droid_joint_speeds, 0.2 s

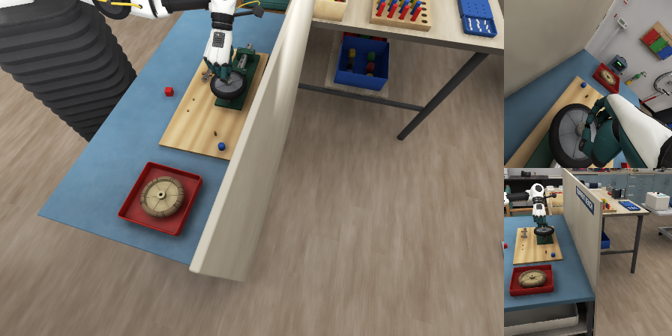R joints 56 11 34 -29 -102 109, 553 -445 114, 1 0 -100, -52 -85 0, 2, tips 19 34 106, 20 58 108, 6 45 63, -10 43 56, -22 42 50. Torso joints 360. Base. Camera 465 -1047 647, 12 44 -89, 96 -29 -2

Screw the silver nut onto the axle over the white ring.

[-0.53, 0.02, 0.98, -0.07, 0.13, -0.95, 0.94, -0.005, -0.026, 0.006, 0.006, 0.034, 0.010, 0.000, 0.000, 0.000, 0.000, 0.000, 0.000, 0.000, 0.000, 0.000, 0.000, 0.000, 0.000, 0.00]
